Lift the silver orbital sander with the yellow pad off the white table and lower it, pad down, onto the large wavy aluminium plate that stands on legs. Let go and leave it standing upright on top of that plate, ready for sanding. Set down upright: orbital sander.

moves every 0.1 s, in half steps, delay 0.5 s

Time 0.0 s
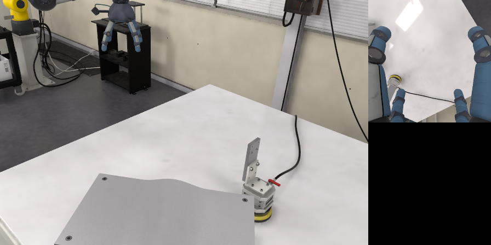C529 R440593565500600500567500575150t500414647i586500647m500586647r414500647e382549537

hold
R502506501501510498500t500504500i496500500m500496500r504500500
R508514503502524494500t500507500i493500500m500493500r507500500
R512524504506542489500t500510500i490500500m500490500r510500500
R515530507511560486500t500510500i490500500m500490500r510500500
R517534508515570484500t500509500i490500500m500490500r510500500
R517534508518572484500t500507500i489500500m500489500r511500500
R517532508520572485500t500505500i489500500m500489500r511500500
R515530507523572487500t500505500i489500500m500489500r511500500
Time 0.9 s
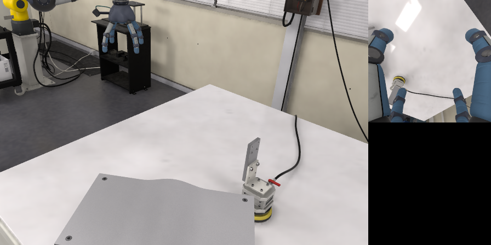C529 R442596565504600502578496562141t500421647i578500647m500578647r422500647e380550537

R515526507527572488500t500506500i489500500m500489500r511500500
R513526506529572490500t500507500i489500500m500489500r511500500
R512522504529568490500t500508500i490500500m500490500r510500500e472524483
R509518505527560491500t500509500i496500500m500496500r504500500e476522476
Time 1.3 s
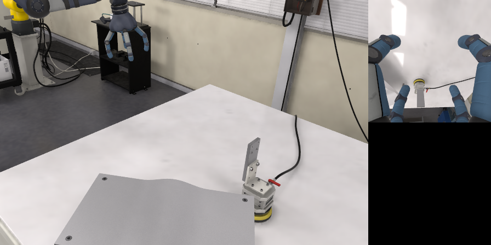C529 R445603567518598508597481513118t500431647i566500647m500566647r434500647e375556534

R506516502528554494500t500509500i496500500m500496500r504500500
R507514508533556493500t500509500
R508514503538562494500t500501500i492500499m500492499r508500499
R506512502542564495500t500509498i481500496m500481496r519500496
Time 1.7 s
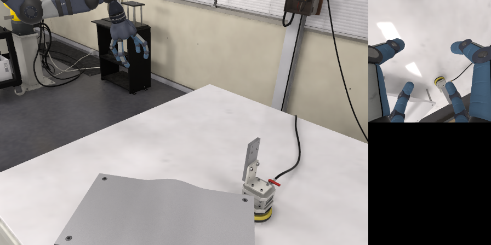C529 R449608569531594515588477458098t500439647i553500647m500553647r447500647e369560532

R505510504544564496500t500501500i499500500m500499500r501500500
R503508502544562496500t500502500i505500501m500505501r495500501
R503506502542556498500
R502504501537544499500
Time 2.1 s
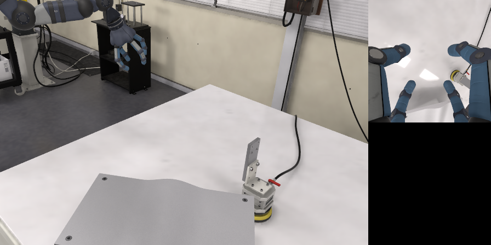C529 R451611569543588520560489421084t500449647i549500647m500549647r451500647e364564529

R501502498528530500500
R500500500516516500500r499500500
hold
hold
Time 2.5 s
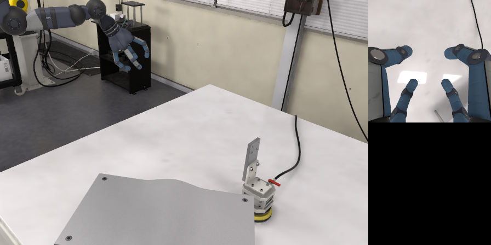C529 R452613570555580525519518403079t500451647i547500647m500547647r453500647e357568526

hold
hold
B504500500
B511500500
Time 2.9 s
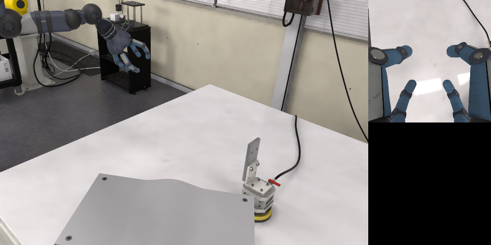C529 R452613570558576527505531405081t500451647i548500647m500548647r452500647e355569525

R501500498 B520499500
B528499500
B535499501
B542499501
R501500498 B548499500
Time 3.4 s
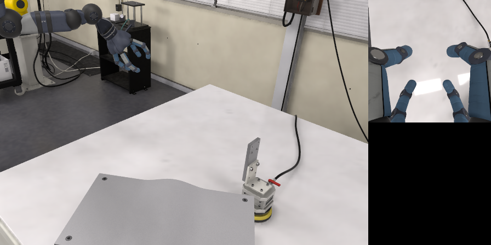C529 R454613569558576527505530405081t500451647i548500647m500548647r452500647e357569524

B554499500
B559498501
B563498501
B566498501
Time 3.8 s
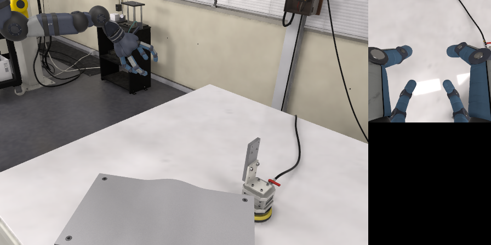C529 R464613560558576527505530405081t500451647i548500647m500548647r452500647e367569514

B569498501
B571498501
B572498500
B572498500
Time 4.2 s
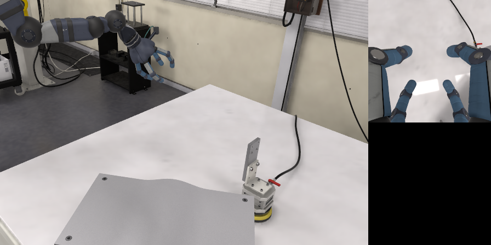C529 R482613542558576527505530405081t500451647i548500647m500548647r452500647e385569497

B571498501
B569499501
B566499501
B562498500
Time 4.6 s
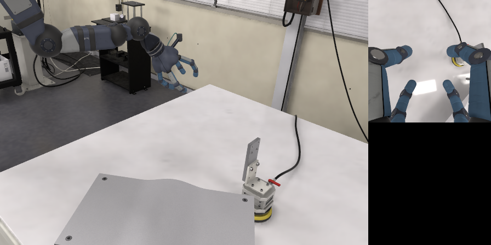C529 R504613522558576528505530405081t500451647i548500647m500548647r452500647e407569476

B557498500
B552499501
B546499501
B540499500
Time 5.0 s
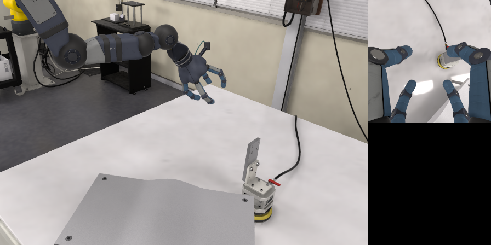C529 R526613502558576528506530405081t500451647i548500647m500548647r452500647e429569456

B532499500
B525499500
B517499500
B509500500
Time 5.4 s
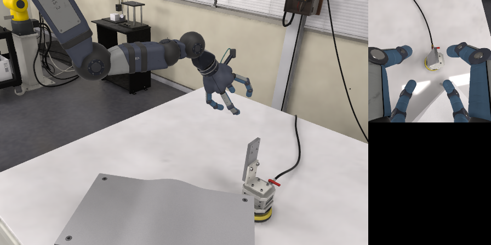C529 R543613487558576528506530405081t500451647i548500647m500548647r452500647e446569441

hold
hold
hold
hold
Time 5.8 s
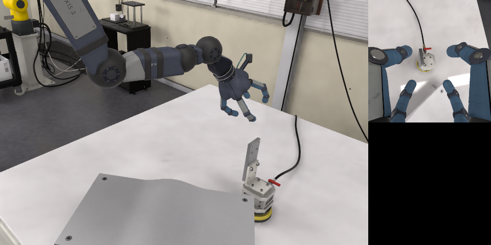C529 R551613479558576528506530405081t500451647i548500647m500548647r452500647e454569433

hold
R500504500
R500512500e500512500
R500526500e500528500
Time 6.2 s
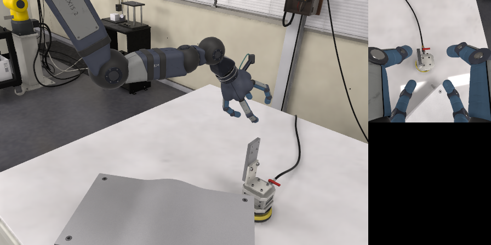C529 R551613479558576528506530405081t500451647i548500647m500548647r452500647e454569432

R500538500e500540500
R500546500e500542500
R500552500e500542500
R500550500e500542500
R500542500e500542500
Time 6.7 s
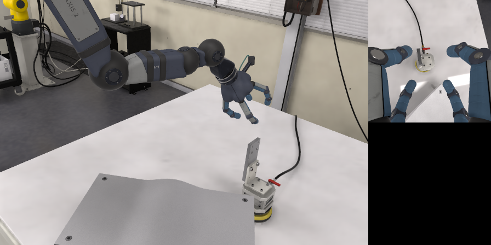C529 R551616479558576528506530405081t500451647i548500647m500548647r452500647e454572432

R500540500e500542500
R500540500e500542500
R500540500e500542500
R500542500e500542500
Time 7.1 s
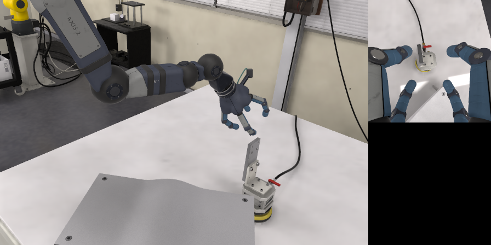C529 R551628479558576528506530405081t500451647i548500647m500548647r452500647e454581432

R500542500e500542500
R500542500e500542500
R500540500e500542500
R500540500e500542500
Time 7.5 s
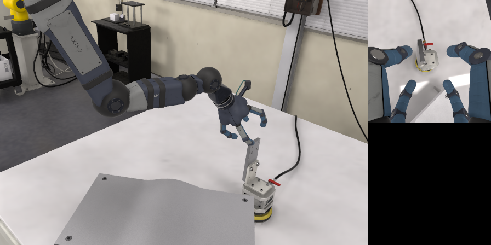C529 R551635479558576528506530405081t500451647i548500647m500548647r452500647e454590432

R500534500e500542500
R500522500e500534500
hold
hold
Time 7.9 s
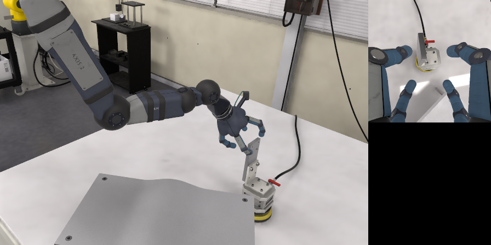C529 R551644479558576528506530405081t500451647i548500647m500548647r452500647e454599432

hold
hold
R502504501i499500500m500499500r501500500
R507514508t500504500i496500500m500496500r504500500
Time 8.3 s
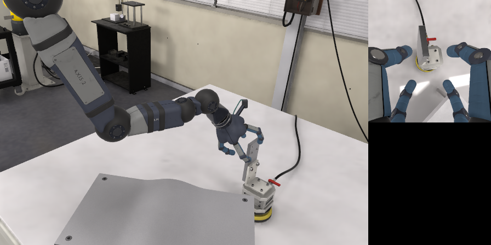C529 R551649479558576528506530405081t500451647i548500647m500548647r452500647e454606432

R515524517502498501500t500507500i492500500m500492500r508500500
R521536525503498502500t500510500i490500500m500490500r510500500
R526546528508498503500t500511500i488500500m500488500r512500500
R528550532508496503500t500512500i488500500m500488500r512500500
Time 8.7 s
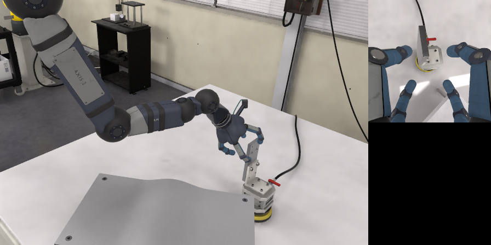C529 R552649479558576528506530405081t500451647i548500647m500548647r452500647e455605432

R529550531506494502500t500512500i488500500m500488500r512500500
R523540526503494502500t500505499i493500498m500493498r507500498
R515530517502496501500t500513495i480500492m500480492r520500492
R508516509t500502500i498500500m500498500r502500500
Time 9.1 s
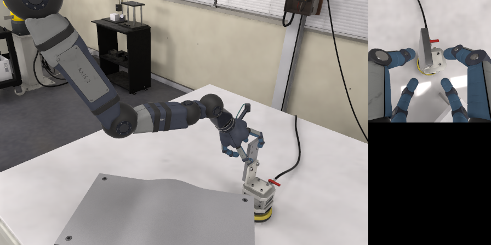C529 R556657484557577531506533406062t500461647i539500647m500539647r461500647e460602435

Rt500507498i491500497m500491497r509500497
Rt500510496i486500494m500486494r514500494
Rt500497501i505500502m500505502r495500502
Ri510500504m500510504r490500504
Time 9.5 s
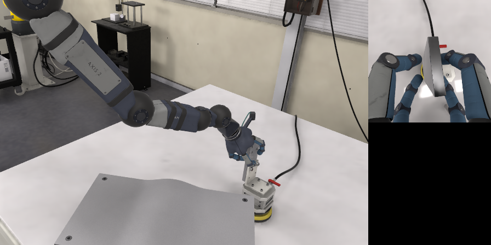C529 R561665489554577534509535407037t500473645i525500645m500525645r474500645e470596439

Rt500490504i513499505m499513505r487502505
Rt500496502i507500502m499507502r494501502
Rt500503501i497500501m500497501r503500501
Rt500505500i494500500m500494500
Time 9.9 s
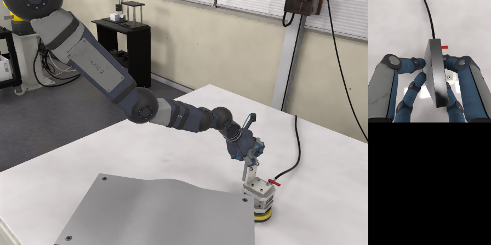C529 R561666489554577535509536407020t500481643i517501643m501517643r483498642e471595440

Rt500506500r506500500
Rt500506499i493500499m500493499r506500499
Rt500505500i494500500m500494500r506500500
Rt500505500i494500500m500494500r506500500
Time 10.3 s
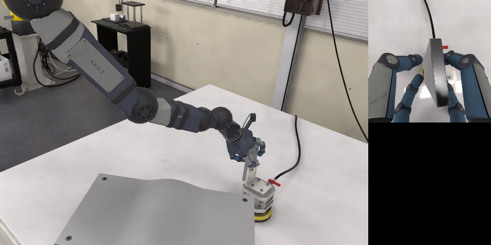C529 R561666490554577535509536407039t500473647i528500647m500528647r473500647e471595440

Rt500505500i494500500m500494500r505500500
Rt500500499i498500499m500498499
Rt500510495i484499492m500485492r515500492
Rt500519488i471499481m499471481r528501481
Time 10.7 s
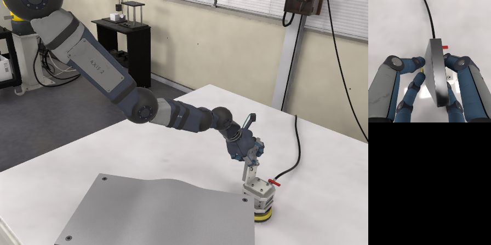C529 R561666490554577535509536407024t500480646i520500647m500520647r480500647e471595440

Rt500526483i463499472m499463472r536501472
Ri466496474m495466475r531505477
R500498497497494498500t500522486i467493475m493468476r526509482
R500494497489484494500r525510483
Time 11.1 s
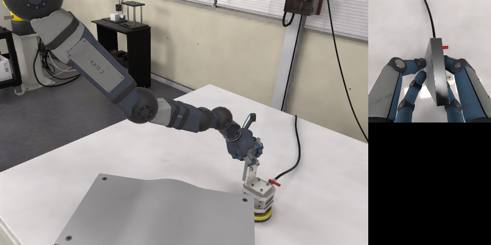C529 R561666490554577535509535407018t500483646i517501647m501517647r484499647e471595440

R500490497483480489500i468491476r524512483
R501484498482478488500
R502478501483476486500i469488476r525514482
R504470501483476486500i470486476r526516481
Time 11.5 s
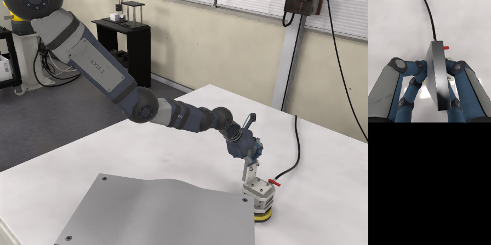C529 R561666490554577536514534407010t500487644i513505645m504513645r491494642e471595439

R506462502483478486500t501522486i471484477m499467475r527518480
R508452503484482488500i474482478m502468475r528520479
R510436500487490487500t500523484i476480480m505469476r529523478
R504414501492500491500t500524484i477478481m506469476r529524478
